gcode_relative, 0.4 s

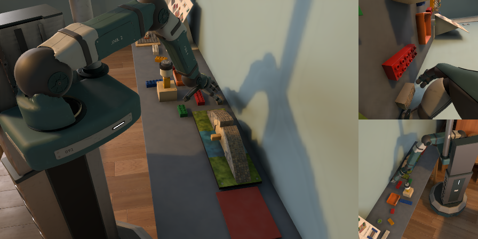R -3 710 837, 45 53 -71, -76 65 0, 67, tips 15 6 124, 21 88 126, 4 88 125. Base. Camera 666 -182 1565, -56 55 -62, 69 72 1

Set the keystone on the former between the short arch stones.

G91 G1 X0.1 Y0.1 Z-15.1 A0.0 B0.0 C0.0 S66.9
